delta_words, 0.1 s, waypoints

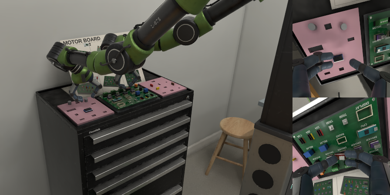R -76 531 1235, 3 100 3, -92 4 -39, 16, tips 0 -17 130, 12 16 130, -12 16 131. L -241 531 1093, 11 99 7, 93 -13 34, 35, tips 0 27 129, 12 -26 130, -12 -26 131. Base. Camera 593, 1 43 91, 100 -3 0

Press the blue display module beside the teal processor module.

R right 5 down 10 near 29 ccw 15 tipright 2 close 15t500507496i500497499m500494497 L right 2 down 6 near 23 tipnear 1 ccw 16 tipright 1 open 1t500500500i500500500m500500500 B500499500
